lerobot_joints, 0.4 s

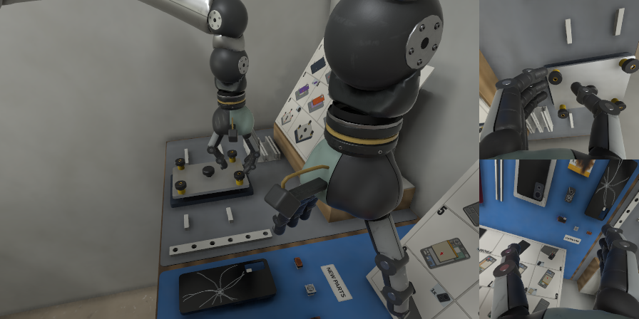R joints 118 47 -123 133 -69 6 81, 398 -220 193, 0 0 -100, 0 100 0, 126, tips 0 -75 145, 23 74 147, 0 74 147, -23 74 147. L joints 92 31 -109 104 -72 -3 125, 493 142 98, 0 0 -100, -79 61 0, 38, tips 0 29 145, 23 -26 147, 0 -27 147, -23 -27 147. Torso joints 763. Base. Camera 188 -349 464, 46 71 -53, 82 -57 -5
{"right_j1.pos": 118.3, "right_j2.pos": 46.7, "right_j3.pos": -123.2, "right_j4.pos": 132.5, "right_j5.pos": -68.6, "right_j6.pos": 6.2, "right_j7.pos": 81.4, "right_grip.pos": 100, "right_thumb_x.pos": 0.0, "right_thumb_y.pos": -75.3, "right_thumb_z.pos": 145.1, "right_index_x.pos": 23.0, "right_index_y.pos": 73.7, "right_index_z.pos": 146.7, "right_middle_x.pos": 0.0, "right_middle_y.pos": 73.7, "right_middle_z.pos": 146.7, "right_ring_x.pos": -23.0, "right_ring_y.pos": 73.7, "right_ring_z.pos": 146.7, "left_j1.pos": 92.3, "left_j2.pos": 30.7, "left_j3.pos": -109.1, "left_j4.pos": 103.5, "left_j5.pos": -72.3, "left_j6.pos": -2.5, "left_j7.pos": 124.8, "left_grip.pos": 30, "left_thumb_x.pos": 0.0, "left_thumb_y.pos": 28.7, "left_thumb_z.pos": 144.8, "left_index_x.pos": 23.0, "left_index_y.pos": -26.4, "left_index_z.pos": 146.5, "left_middle_x.pos": 0.0, "left_middle_y.pos": -26.6, "left_middle_z.pos": 146.9, "left_ring_x.pos": -23.0, "left_ring_y.pos": -26.6, "left_ring_z.pos": 146.9, "t1.pos": 763.0, "forward.pos": 0.0, "left.pos": 0.0, "turn_left.pos": 0.0}

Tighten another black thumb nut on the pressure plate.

{"right_j1.pos": 119.1, "right_j2.pos": 46.4, "right_j3.pos": -124.2, "right_j4.pos": 132.6, "right_j5.pos": -67.8, "right_j6.pos": 6.4, "right_j7.pos": 81.5, "right_grip.pos": 100, "right_thumb_x.pos": 0.0, "right_thumb_y.pos": -75.3, "right_thumb_z.pos": 145.1, "right_index_x.pos": 23.0, "right_index_y.pos": 73.6, "right_index_z.pos": 146.8, "right_middle_x.pos": 0.0, "right_middle_y.pos": 73.6, "right_middle_z.pos": 146.8, "right_ring_x.pos": -23.0, "right_ring_y.pos": 73.6, "right_ring_z.pos": 146.8, "left_j1.pos": 92.8, "left_j2.pos": 29.3, "left_j3.pos": -110.4, "left_j4.pos": 101.1, "left_j5.pos": -70.9, "left_j6.pos": -1.4, "left_j7.pos": 146.4, "left_grip.pos": 30, "left_thumb_x.pos": 0.0, "left_thumb_y.pos": 29.1, "left_thumb_z.pos": 144.9, "left_index_x.pos": 23.0, "left_index_y.pos": -26.0, "left_index_z.pos": 146.1, "left_middle_x.pos": 0.0, "left_middle_y.pos": -26.8, "left_middle_z.pos": 146.8, "left_ring_x.pos": -23.0, "left_ring_y.pos": -26.5, "left_ring_z.pos": 147.0, "t1.pos": 763.1, "forward.pos": 0.0, "left.pos": 0.0, "turn_left.pos": 0.0}
